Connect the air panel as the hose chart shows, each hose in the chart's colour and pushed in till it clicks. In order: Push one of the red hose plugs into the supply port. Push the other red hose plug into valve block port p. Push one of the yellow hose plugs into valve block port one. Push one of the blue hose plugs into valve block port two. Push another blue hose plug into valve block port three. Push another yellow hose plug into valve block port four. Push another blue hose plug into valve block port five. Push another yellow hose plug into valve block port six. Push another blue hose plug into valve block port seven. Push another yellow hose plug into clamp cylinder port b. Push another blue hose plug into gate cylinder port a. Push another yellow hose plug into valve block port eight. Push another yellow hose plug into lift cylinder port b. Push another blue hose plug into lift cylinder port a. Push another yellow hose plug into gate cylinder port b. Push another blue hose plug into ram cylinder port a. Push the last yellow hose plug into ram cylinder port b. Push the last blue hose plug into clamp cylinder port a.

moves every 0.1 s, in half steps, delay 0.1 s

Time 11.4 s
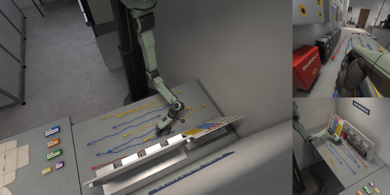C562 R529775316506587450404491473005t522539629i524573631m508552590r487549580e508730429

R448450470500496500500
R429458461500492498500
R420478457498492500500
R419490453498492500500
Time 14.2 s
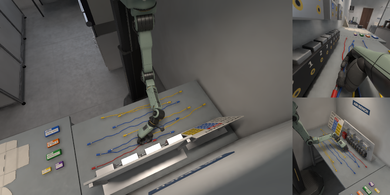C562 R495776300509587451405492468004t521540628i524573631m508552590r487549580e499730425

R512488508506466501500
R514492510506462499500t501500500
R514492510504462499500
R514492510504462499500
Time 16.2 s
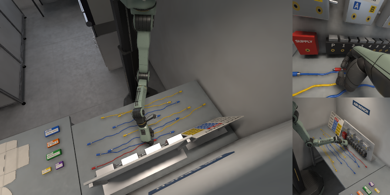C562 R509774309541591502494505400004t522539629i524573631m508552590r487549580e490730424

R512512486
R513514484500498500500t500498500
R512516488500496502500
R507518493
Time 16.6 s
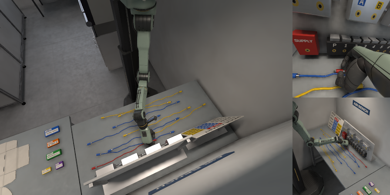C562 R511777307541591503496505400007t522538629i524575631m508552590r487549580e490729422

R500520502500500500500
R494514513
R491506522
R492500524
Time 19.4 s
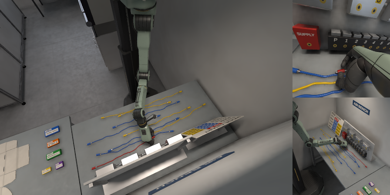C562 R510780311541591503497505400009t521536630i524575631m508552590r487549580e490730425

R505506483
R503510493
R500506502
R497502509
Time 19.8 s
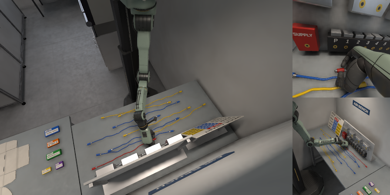C562 R511781308541591504497505400008t522537629i524575631m508552590r487549580e490729422

hold
hold
hold
Rt500499500i500499500
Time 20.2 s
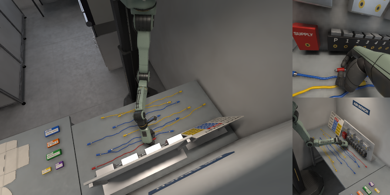C562 R511781309541591503497505400007t522538628i524575631m508552590r487549580e490729423

Rt500502500i500496500
Rt500503500i500495500
Ri501495500
Rt500500501i500499499
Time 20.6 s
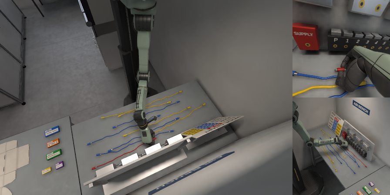C562 R511781309541591504497505400004t522539628i524572631m508552590r487549580e490729423

Rt501508496i502491495m500500498r500500498
Rt502517492i503484491m500499496r500500496
Rt502522488i504480488
Rt502521489i504481489m500500496r500500496
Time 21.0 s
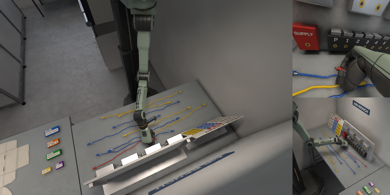C562 R511781309541591504497505400000t523542627i525568629m508552587r487549577e490729423

R502484502500508500500t501519490i503482489m500500496r500500497
R503460504500518500500t501515493i503485492m500500496r500500497
R512446508498528498500t500511495i502488494m500500496r500500497
R523448514498534498500m500500496r500501497
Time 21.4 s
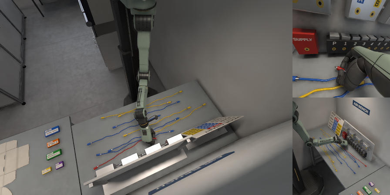C562 R511775309541591499487505401000t523543628i525568630m508552582r487549573e491730425

R536458522500536500500t501513493i503486492m500500496r500501497
R547466527500536500500t502516491i504484490m500500496r500501497
R547474529498536500500t502518490i504482489m500501497r500501497
R543482527498536500500t502520488i504480487
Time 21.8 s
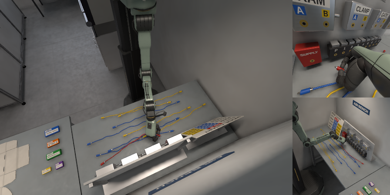C562 R519767314539591487460504408000t523543628i524568631m508552577r487550569e494732433

R545486525500536498500t503521487i505479486m500502499r499502499
R547488527500538498500
R547488525500538500500
R544490521500536500500
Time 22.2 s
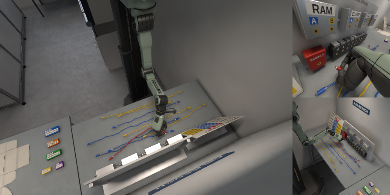C562 R529763319534591475436503424000t523543628i524568631m508554576r486552568e497733438

R543496513500536498500
R544502507500536498500
R539512491500536500500
R532524472500536500500
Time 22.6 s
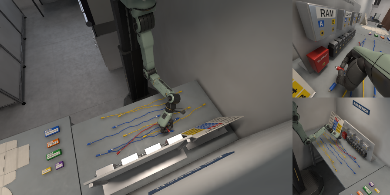C562 R538763321527590465417503444000t523543628i524568631m508554576r486552568e503732435

R520522472502528500500
R508510487
R500500498500502500500
Rt502517490i504483489m500500499r500500499
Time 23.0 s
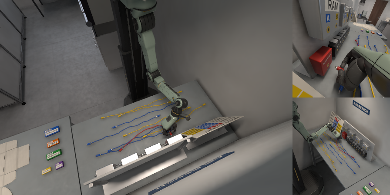C562 R541767317521590462409503459000t523543628i524568631m508554576r486552568e510729427

R498498502t501513493i503487492m500501498r500501498
Rt500509495i502490494
hold
R500502498m500500501r500499500
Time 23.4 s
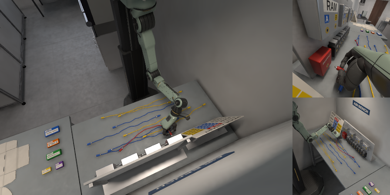C562 R541766317521590461409503458000t523543628i526568631m508555574r486553566e510729427

R500502500
hold
hold
R501502496
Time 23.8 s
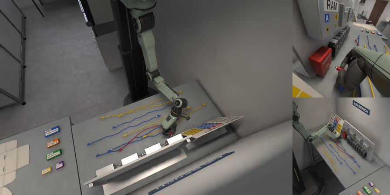C562 R541767317521590461409503458000t522543628i524568631m508555575r486552566e510729427

R505512481
R507522466
R507516468t501510495i502489494m500499501r500500501
R507506479t502513493i503487492
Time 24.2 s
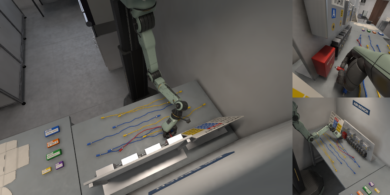C562 R542770312521590462409503458000t522543628i524568631m508555575r486552566e511728424

R508500487500500498500t502515492i503485491
R507498491t501511494i502489493m500500499
R505498491t501509495i500490494
R504496489t501510495
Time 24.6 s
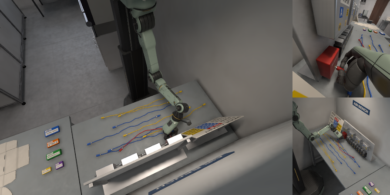C562 R543770309521590462409504458000t522543628i526567631m508554575r486552567e513726421

R506496489t502513493i502487492
R507492491t503515492i503485491m500500501
R509488494t504517491i503483489
R511486494t505519489i504482487
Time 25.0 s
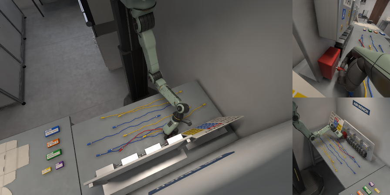C562 R544769308521590462409504459000t521543628i524568631m508554575r486552567e513726420

Rt505521488i505480486
Ri504479485
hold
hold
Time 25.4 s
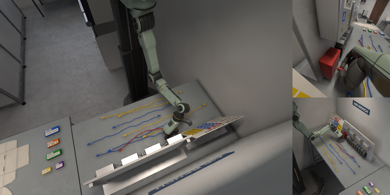C562 R544769309521590462409504459000t520543628i524568631m508554576r486552567e514726419

R514492487
R520490485
R521490480
R521492478
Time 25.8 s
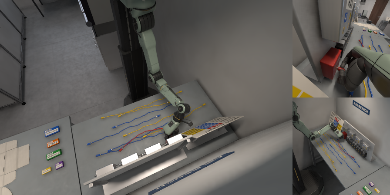C562 R545768308521590462409504459000t520544628i524569631m508554576r486552567e514725418

R519492481
R516490485
R511492492
R506494501
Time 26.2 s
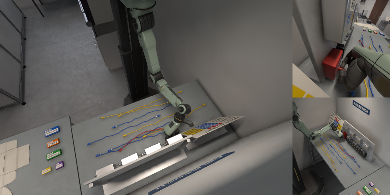C562 R545768307521590462409504459000t520544627i524569632m508554576r486552567e515724417

R503494506
R501494508
R501494508
hold
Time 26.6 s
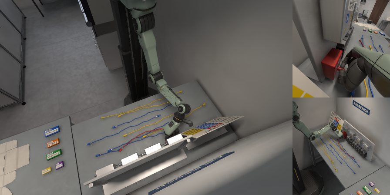C562 R545768307521590462409504459000t521544628i524569632m508554576r486552567e514725418

hold
Rt502511494i503488493
Rt499500500i500499500
Rt500499500i499500500
Ri499501499
Rt500498500
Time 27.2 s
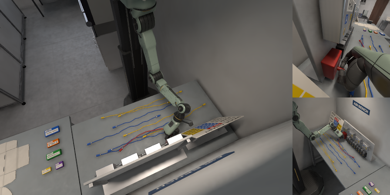C562 R545768308521590462409504459000t521544628i524570633m508554576r486552567e514725419

Rt500498500i500501499
Rt500495500i500503499
R500500500t500497500i499504499
hold
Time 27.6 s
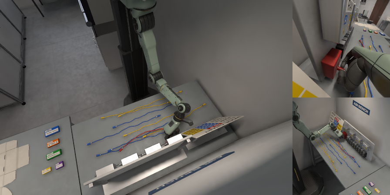C562 R545768308521590461409504458003t521541628i524572632m508554576r486552567e514725419

Rm500499503r500499502
R498492502t501500500i500499500m500499507r501498507
R495480509r501497508
R489470522m500500507r501498508
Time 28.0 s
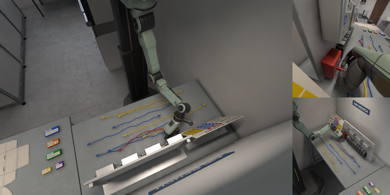C562 R545767308521590461409504458006t521539628i524575631m508553579r486551570e514725419

R482468537m500500507r500499506
R467472548500502500500t500500501
R447476549500504500500
R425486527502510500500m500500502r500500501
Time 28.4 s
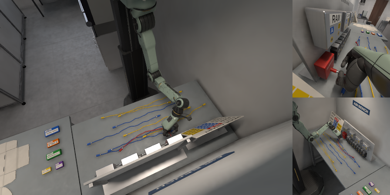C562 R541760316521590461409504459005t522539628i524574631m508553588r487548578e511728425

R407498491502516500500
R399506466502520500500
R398508458502520500500
R397506456502520500500
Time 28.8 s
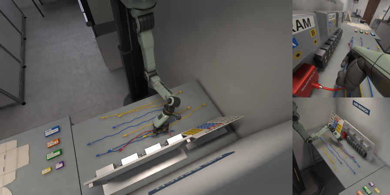C562 R522759316518590460405505469005t522539629i524574631m508552589r487548579e505730427

R398504458500520500500
R396506461500520500500
R396506459500520500500
R398508458502520500500
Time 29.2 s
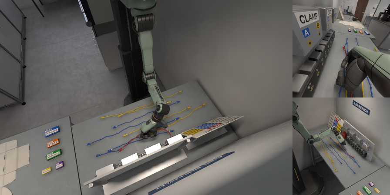C562 R499760306513590459402507483005t522539629i524574631m508552589r487548579e501728420

R398506458502520502500
R398508458500522502500
R400512458500524500500
R407520463500522500500
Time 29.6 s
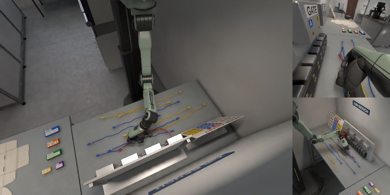C562 R476762297507591459400507498005t522539629i524574631m508552589r487548579e496724410

R420528469500516500500
R435538474500514500500
R443548477500514500500
R459540483500512502500
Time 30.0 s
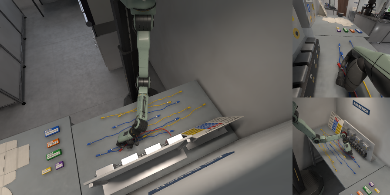C562 R458769290503591459401508511005t522539629i524574631m508552589r487548579e490718400

R483520493
R498504498
R502498502500500500500
hold
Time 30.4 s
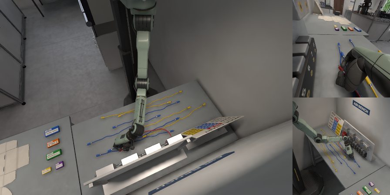C562 R452774288500591459402508517005t522539629i524574631m508552589r487548579e488716396

hold
hold
hold
R500498498
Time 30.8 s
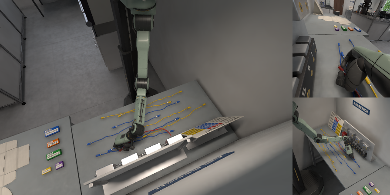C562 R452774288500591459402508517005t522539629i524574631m508552589r487548579e488716396

hold
hold
hold
R486514502500498500500t500496500i500503500
R474526504500496500500
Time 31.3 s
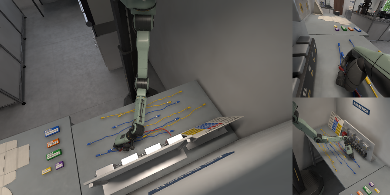C562 R452774287500591459402508517005t522539629i524574631m508552589r487548579e488715395

R482528501500496500500
R497522496
R511512490
R519504483
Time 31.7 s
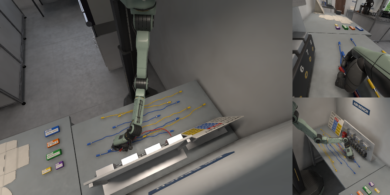C562 R449780288501591459401508514010t522536629i524577631m508553589r487548579e487715395

R521502480
R519502481
R512508488
R505512495i499500500
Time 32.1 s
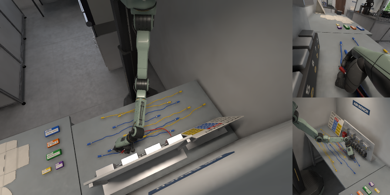C562 R453780284501591459401508514010t522536629i524577631m508553589r487548579e488712391

R500510502
R499510504
R499510504
hold
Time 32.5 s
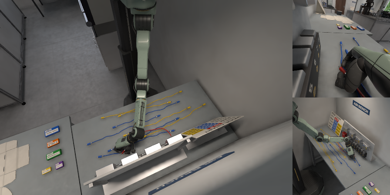C562 R453780283501591459401507514010t522535629i524576629m508553589r487548579e488712390

Ri499502502
hold
R501506504i499502503
R500494502i499503503
R500478500
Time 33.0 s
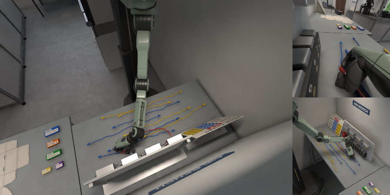C562 R453780283501591459401507514010t522535629i524576629m508553589r487548579e488712391

R498466498
R498464500i500499499
R500480502
R500494500
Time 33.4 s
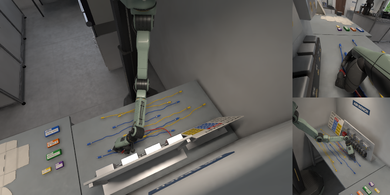C562 R453774283501591459401508514011t522535629i523579632m508553589r487548579e488713391

hold
hold
R500514500
R500528500
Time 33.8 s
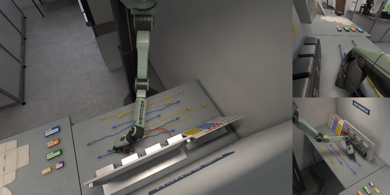C562 R453774283501591459401508514011t522535629i523578631m508553589r487548579e488713392

R500530500
R498524502498502500500
R494514513498510500500
R488504526500518500500
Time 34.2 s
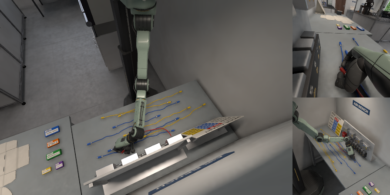C562 R453780283501591459401508515011t522535629i523578631m508553589r487548579e488712391

R487502533502522500500
R487504531500522500500
R492502515500514500500
R500502502
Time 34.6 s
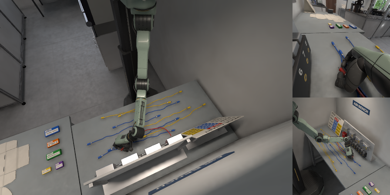C562 R450780289495591459405508529010t522535629i523576630m508553589r487548579e488713392

R507504493
R510504488
R510508488
R507512493
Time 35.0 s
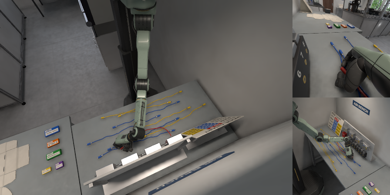C562 R450780289493591459405507532011t522535629i523577630m508553589r487548579e489711390

R502512500
R500510502
R500510502
Ri500501502
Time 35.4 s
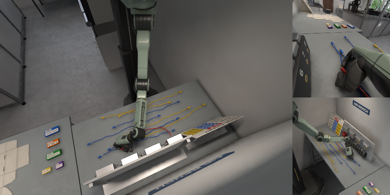C562 R450780288493591459405507532010t522535629i524576630m508553589r487548579e489711390

R502510502
Ri499502502
hold
hold
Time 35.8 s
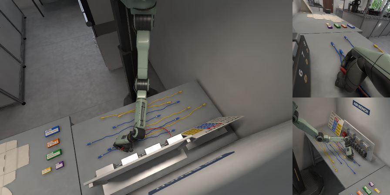C562 R450780288493591459405507532010t522535629i524576630m508553589r487548579e489711390

hold
Ri499503503
R503500506502496498500
R504492512502490498500
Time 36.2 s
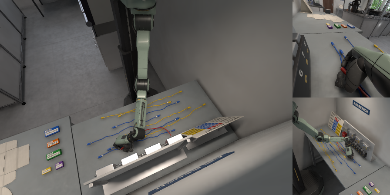C562 R450780288493591459405507531010t522535629i524576630m508553589r487548579e489711390

R502494514500488498500
R504498510498488500500i500501500
R510500498i500499499
R516500485500498500500i500498498
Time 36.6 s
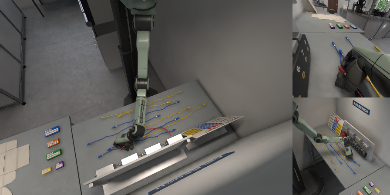C562 R451779291497591459403508524011t522535629i523579633m508553589r487548579e489716396

R519500479
R517502481i500499499
R511508490
R504512497
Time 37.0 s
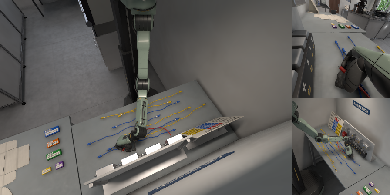C562 R455780287497591459403507523011t522535629i523578631m508553589r487548579e490713392

R498512502
R495506505
hold
hold
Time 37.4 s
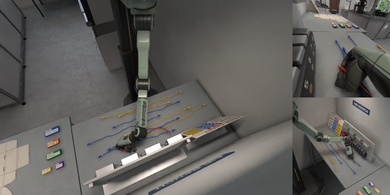C562 R455781287497591459403507523010t522535629i523577630m508553589r487548579e490713392

hold
hold
hold
R501504506
R504502512
